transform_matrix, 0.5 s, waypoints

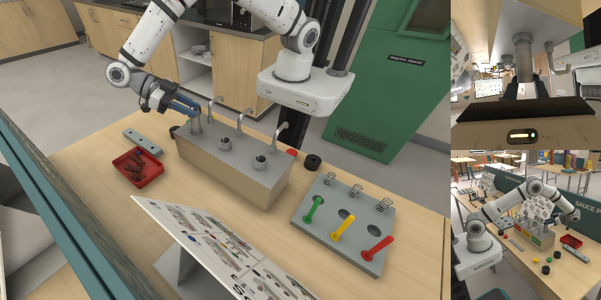R 553 -92 211, -44 77 -45, -87 -50 0, 31. Base. Camera 903 322 556, -55 -46 -70, -63 78 -2
matrix: 0.224 -0.867 -0.445 0.553 -0.392 -0.498 0.774 -0.092 -0.893 0.001 -0.451 0.211; gripper: 0.031
base: 0.000 0.000 0.000

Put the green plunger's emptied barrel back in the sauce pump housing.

matrix: 0.226 -0.867 -0.443 0.553 -0.401 -0.497 0.769 -0.093 -0.888 0.004 -0.461 0.172; gripper: 0.000
